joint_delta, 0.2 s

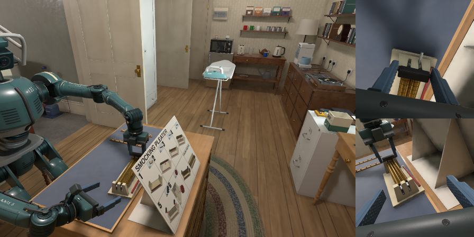R joints 78 32 -97 40 -6 62 -100, 662 -159 959, 27 92 -28, 96 -29 0, 110. L joints 90 7 -100 36 -81 84 -56, 631 124 925, 0 0 -100, 100 10 0, 57. Torso joints 386. Base. Camera 1064 -587 1534, -27 85 -45, 95 32 2

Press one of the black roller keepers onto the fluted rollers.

L501500500501500499501509 B500500500
